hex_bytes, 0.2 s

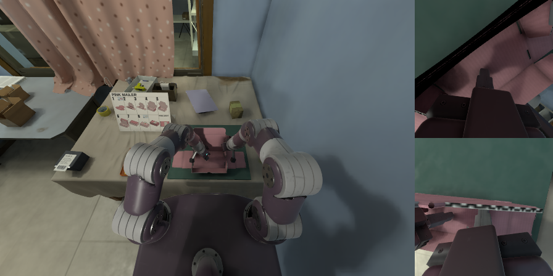R 120 794 479, -18 92 35, 96 9 25, 0. L -6 854 441, 30 95 0, 68 -22 -70, 0. Base. Head 0 54. Camera 1622, 0 81 58, 100 0 0

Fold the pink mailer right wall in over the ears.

7EA7FB80E800800800FFF800800800800800800FFF800800800800800
